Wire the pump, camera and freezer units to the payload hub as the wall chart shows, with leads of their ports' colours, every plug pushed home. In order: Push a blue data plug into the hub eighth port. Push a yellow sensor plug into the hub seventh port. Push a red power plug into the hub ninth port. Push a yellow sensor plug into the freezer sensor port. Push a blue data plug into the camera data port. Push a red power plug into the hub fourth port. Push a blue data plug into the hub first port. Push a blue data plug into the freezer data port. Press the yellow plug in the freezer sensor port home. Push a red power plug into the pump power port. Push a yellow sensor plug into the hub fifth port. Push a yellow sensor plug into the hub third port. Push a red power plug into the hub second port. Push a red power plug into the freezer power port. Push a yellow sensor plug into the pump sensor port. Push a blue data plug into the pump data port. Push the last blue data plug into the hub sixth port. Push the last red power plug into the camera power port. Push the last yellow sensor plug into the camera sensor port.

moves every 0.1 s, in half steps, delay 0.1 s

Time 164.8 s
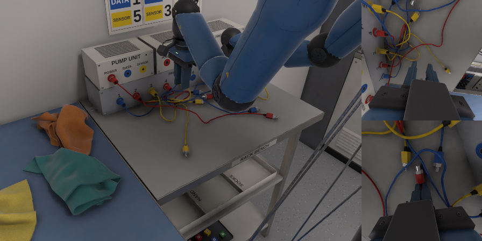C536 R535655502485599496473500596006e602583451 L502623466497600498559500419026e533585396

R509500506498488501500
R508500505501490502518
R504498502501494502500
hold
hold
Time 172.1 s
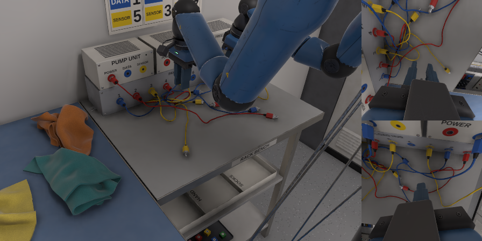C536 R543624511479596516563500578000e610588446 L502623466497600498559500419026e533585396

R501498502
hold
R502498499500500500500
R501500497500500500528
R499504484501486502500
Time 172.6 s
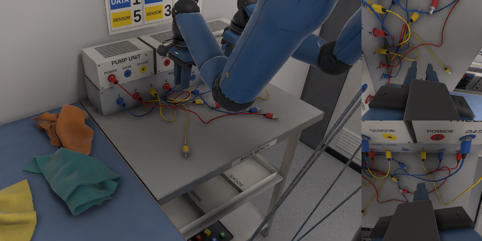C536 R543623512481597517567500574000e609587448 L502623466497600498559500419026e533585396

R500510465503468505500
R502516450505448509500
R504520439506432510500
R500528439506426513500
R491536444502424515500
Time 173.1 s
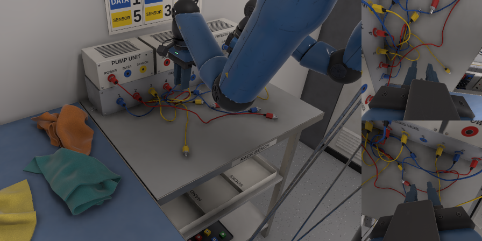C536 R544627502470595511535500594028e616591441 L502623466497600498559500419026e533585396

R487544456499428514500
R483548468498432513500
R481542477499442510500
R484534482498454508500
R490530483498474504500
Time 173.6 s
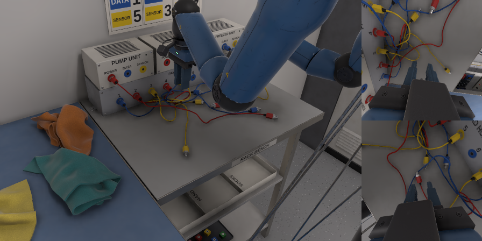C536 R540638491459590487470500595028e618591440 L502623466497600498559500419026e533585396

R492524486
R495514489500498500500
R500506496
hold
hold
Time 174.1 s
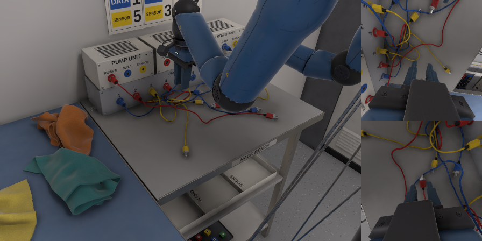C536 R538644488459589481458500591028e617591441 L502623466497600498559500419026e533585396

R494512499500504500500
R488526496500508500500
R487532494500508500500
R492530495501506502500
R496528498
